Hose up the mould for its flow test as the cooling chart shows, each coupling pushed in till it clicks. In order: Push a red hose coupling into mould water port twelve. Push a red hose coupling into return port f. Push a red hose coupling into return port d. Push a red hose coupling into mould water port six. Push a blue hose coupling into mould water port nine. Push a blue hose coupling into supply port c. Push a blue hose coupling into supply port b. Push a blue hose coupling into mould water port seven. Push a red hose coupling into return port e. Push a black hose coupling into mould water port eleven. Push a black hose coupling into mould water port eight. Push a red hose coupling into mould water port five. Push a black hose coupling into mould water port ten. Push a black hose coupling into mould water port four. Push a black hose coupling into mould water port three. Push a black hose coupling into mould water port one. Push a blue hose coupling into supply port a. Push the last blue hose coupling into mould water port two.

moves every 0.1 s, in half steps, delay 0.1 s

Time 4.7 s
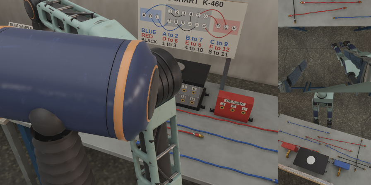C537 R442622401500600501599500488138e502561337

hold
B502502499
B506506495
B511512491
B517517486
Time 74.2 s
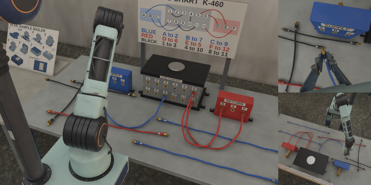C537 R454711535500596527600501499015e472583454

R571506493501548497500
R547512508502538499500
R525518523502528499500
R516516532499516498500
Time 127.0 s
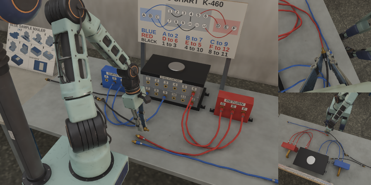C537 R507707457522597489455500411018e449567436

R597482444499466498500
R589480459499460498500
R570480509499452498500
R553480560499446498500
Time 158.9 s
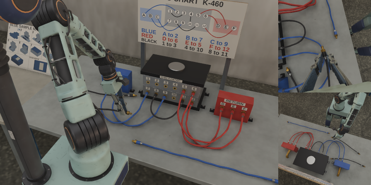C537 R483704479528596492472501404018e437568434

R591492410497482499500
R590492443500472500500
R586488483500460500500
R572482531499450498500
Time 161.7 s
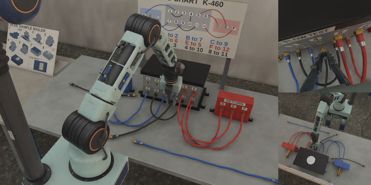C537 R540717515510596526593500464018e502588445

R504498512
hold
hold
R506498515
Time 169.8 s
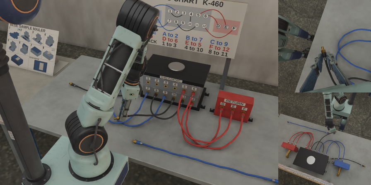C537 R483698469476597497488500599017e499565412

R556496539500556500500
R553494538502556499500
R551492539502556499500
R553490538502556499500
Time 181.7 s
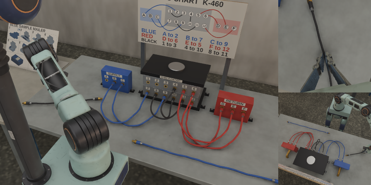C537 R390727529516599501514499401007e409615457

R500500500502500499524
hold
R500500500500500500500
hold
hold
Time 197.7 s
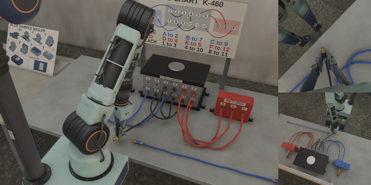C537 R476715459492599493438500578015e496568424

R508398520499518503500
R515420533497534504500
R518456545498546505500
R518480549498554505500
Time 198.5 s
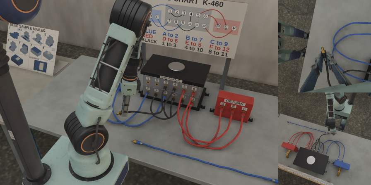C537 R483697475484599499499501600015e494564415

R521494550502556504500
R518494549502554504500
R517494550503556501500
R518494552504558503500
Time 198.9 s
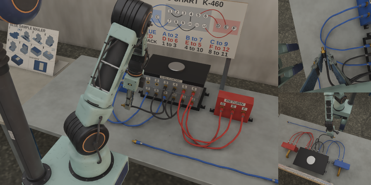C537 R487696486483598508541500591015e493565419

R521494550504556503500
R523492549504556503500
R520492548504556503500
R520494548503556501500
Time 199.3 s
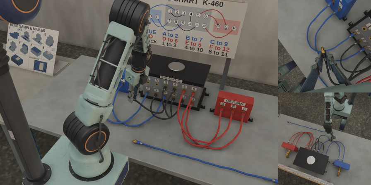C537 R492694496486598516576500565015e492566422

R523496549503556501500
R521494550504556500500
R521492550504556500500
R522492552504556500500
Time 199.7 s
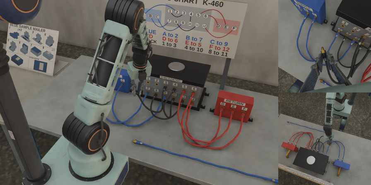C537 R496693507494597523596500528015e487567428

R523494549504556500500
R521496545504556500500
R517512538506556499500
R514532531505550497500
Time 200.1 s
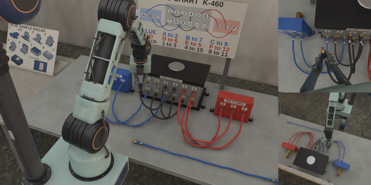C537 R501693517504596527599500485015e481569435

R511542526504540498500
R508542525502530499500
R513528529502516499500
R515510533
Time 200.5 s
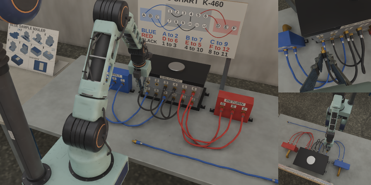C537 R503701524511596527593500463015e477574444

R511500521500500500500
hold
hold
hold
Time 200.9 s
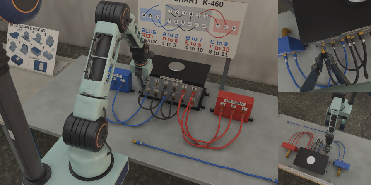C537 R504701526511596527593500463015e478576445

R505502511498502501500
R510504524496502502500
R512504528
R509502522
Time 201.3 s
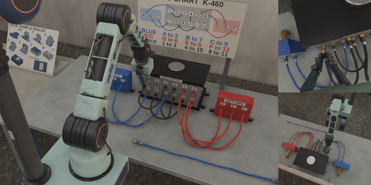C537 R506702530510596524593500462015e479579448

R505500513
R504498512
hold
hold
R500498504
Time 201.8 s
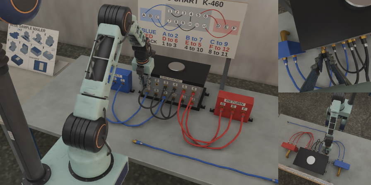C537 R506702531510597524593500462015e480580449

R498498496
R497496495
R498494492
R501494497
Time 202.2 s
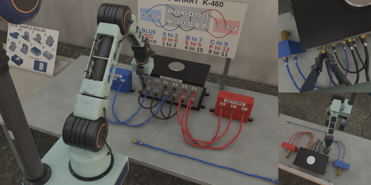C537 R506702530510596525593500462015e479578448

R504498503
R505500509
R505500513
R503498510
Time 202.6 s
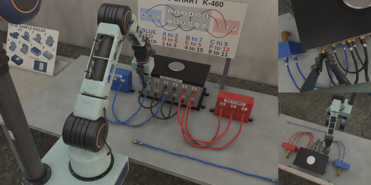C537 R506701531510596525593500462015e480579449

hold
hold
R506498517
R510498529
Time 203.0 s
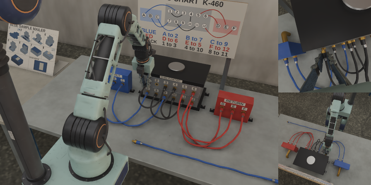C537 R507701532510597524593500462015e480580449

R513498534
R514500536
R512498532
hold
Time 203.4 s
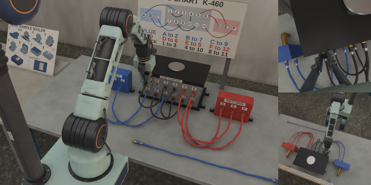C537 R508701534509597522593500462016e481583452

R507496519
R504496512
R501496506
R499494503
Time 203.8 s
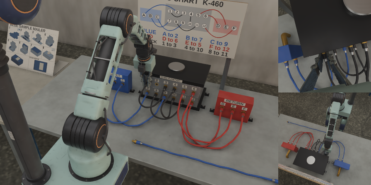C537 R508702534510597523593500462015e481582451

R498494501
hold
hold
R499494503502500499515
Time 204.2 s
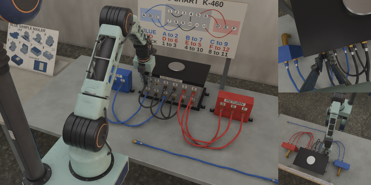C537 R508702534510597524593500462015e480582451

hold
R499500498
hold
R498490492
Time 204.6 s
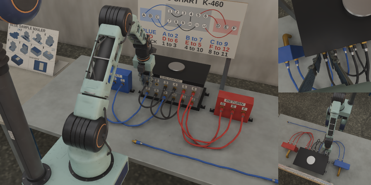C537 R507701535510596525593500462031e480581450

R494464483
R489448465500490500500
R488450441500474500500
R489466422500460500500
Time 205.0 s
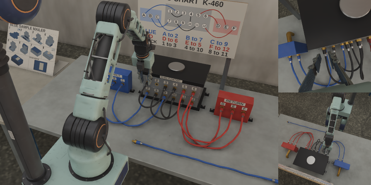C537 R505692527509596526596499471031e480573441

R489486413498450501500
R490500411498442501500
R492502410498440501500
R493500412499442503500
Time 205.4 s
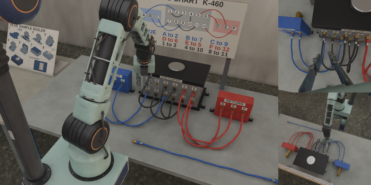C537 R504690508498596527599499511031e486565426

R492498410499442503500
R491500408498440501500
R490502411498442501500
R489504413498442501500
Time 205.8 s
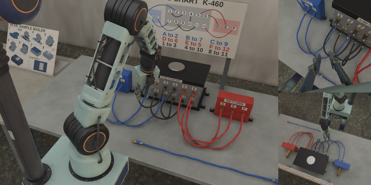C537 R502690489487596524585499552031e491562412

R488506412499442503500
R489514409499442503500
R489530409498444501500
R491552417498452501500
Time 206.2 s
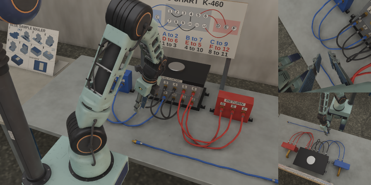C537 R499693469477596516556499583031e494560404

R492578423498462501500
R495582437498474501500
R496564457500484500500
R496538475499490498500
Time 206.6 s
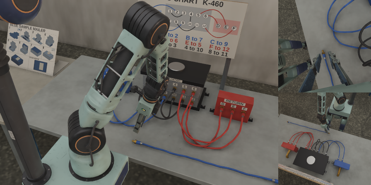C537 R498709456474596511537500593031e505567404

R499516489
hold
hold
hold
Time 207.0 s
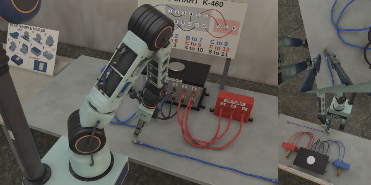C537 R498711454474596510535500594031e506567405

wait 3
R503500501
hold
R500500500
hold
R500502500
R503520496
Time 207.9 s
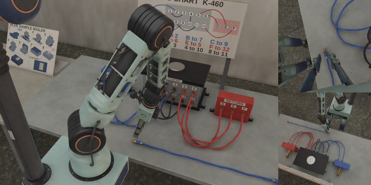C537 R498711455474596510536500593031e506567405

R506540495501502502500
R509556495
R513560498
R507550501
